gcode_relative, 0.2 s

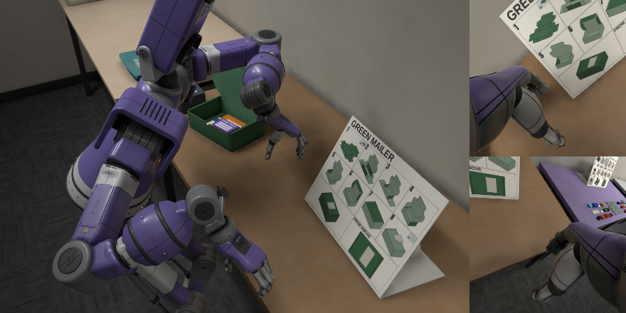R 332 -374 932, -11 10 -99, 93 -33 -14, 76, tips 15 1 124, 21 92 126, 4 92 125, -13 93 121. L 391 100 937, -14 -4 -99, -94 -32 14, 84, tips 15 3 125, 21 -96 126, 4 -96 126, -12 -97 122. Base. Camera 470 -1161 1818, -15 81 -57, 99 13 -7

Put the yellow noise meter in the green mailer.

T1 G91 G1 X0.0 Y0.0 Z0.0 A0.0 B0.0 C0.0 S76.3
T2 G91 G1 X20.1 Y15.9 Z3.9 A0.7 B-1.9 C1.5 S81.5
T2 M100 (thumb) 0.0 -4.0 0.5
T2 M100 (index) 0.0 2.1 0.5
T2 M100 (middle) 0.0 1.1 0.0
T2 M100 (ring) 0.0 4.3 0.2
